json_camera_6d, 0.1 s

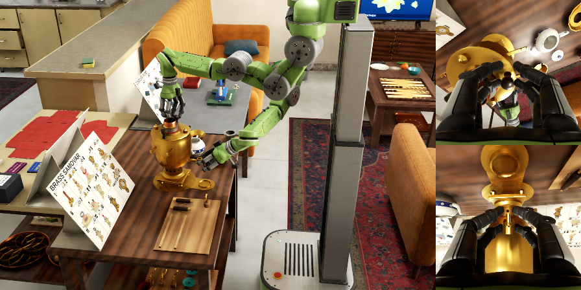R -65 79 1903, -75 43 51, -30 47 -83, 13, tips 19 -14 147, 18 14 147, -18 16 147, -18 -15 147. L -193 -126 1922, 3 88 48, 61 -40 69, 15, tips 18 15 146, 18 -16 146, -18 -19 146, -18 19 147. Base. Camera 1111, -2 -87 -49
{"right": {"position": [-0.065, 0.079, 1.903], "rotation": [0.594, 0.773, 0.221, -0.301, 0.469, -0.830], "gripper": 0.013, "thumb": [0.019, -0.014, 0.147], "index": [0.018, 0.014, 0.147], "middle": [-0.018, 0.016, 0.147], "ring": [-0.018, -0.015, 0.147]}, "left": {"position": [-0.193, -0.126, 1.922], "rotation": [-0.794, -0.265, 0.547, 0.607, -0.397, 0.689], "gripper": 0.015, "thumb": [0.018, 0.015, 0.146], "index": [0.018, -0.016, 0.146], "middle": [-0.018, -0.019, 0.146], "ring": [-0.018, 0.019, 0.147]}, "base": [0.000, 0.000, 0.000]}

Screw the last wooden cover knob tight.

{"right": {"position": [-0.063, 0.078, 1.902], "rotation": [0.593, 0.774, 0.222, -0.301, 0.469, -0.830], "gripper": 0.013, "thumb": [0.019, -0.014, 0.147], "index": [0.018, 0.015, 0.147], "middle": [-0.018, -0.020, 0.126], "ring": [-0.018, 0.020, 0.126]}, "left": {"position": [-0.190, -0.122, 1.924], "rotation": [-0.749, -0.289, 0.596, 0.661, -0.388, 0.643], "gripper": 0.012, "thumb": [0.018, 0.013, 0.145], "index": [0.018, -0.012, 0.145], "middle": [-0.018, -0.014, 0.145], "ring": [-0.018, 0.012, 0.144]}, "base": [0.000, 0.000, 0.000]}
